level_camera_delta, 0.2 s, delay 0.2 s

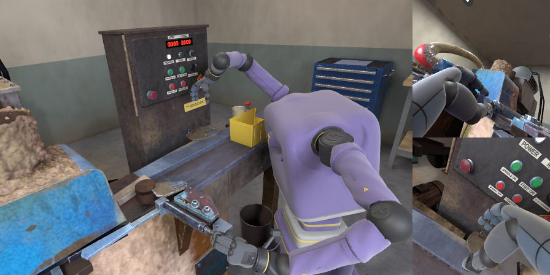R -41 338 1144, -9 99 -10, -72 0 69, 66, tips 17 -1 106, 26 81 107, 7 81 107. L 6 570 550, -75 1 66, 56 54 63, 11, tips 18 -26 105, 26 -53 106, 7 -53 106. Camera 1496, -2 42 91, 100 5 0

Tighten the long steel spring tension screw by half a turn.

R500500500500500500501 L501500500475501521489t501469485i500522488m500512494
